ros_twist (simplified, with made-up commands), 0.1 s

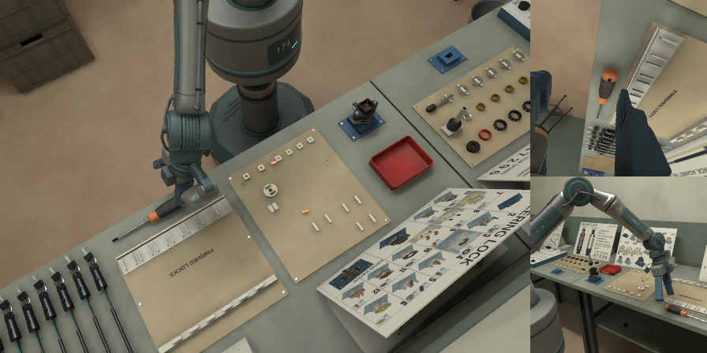R 356 -585 76, -9 -32 -94, 98 -22 -2, 90. Camera 792 -682 964, -33 28 -90, 72 69 -5

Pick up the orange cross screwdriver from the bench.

twist: {linear: {x: -0.007, y: -0.021, z: -0.043}, angular: {x: -0.12, y: -0.05, z: -0.08}}
gripper: {position: 0.090}
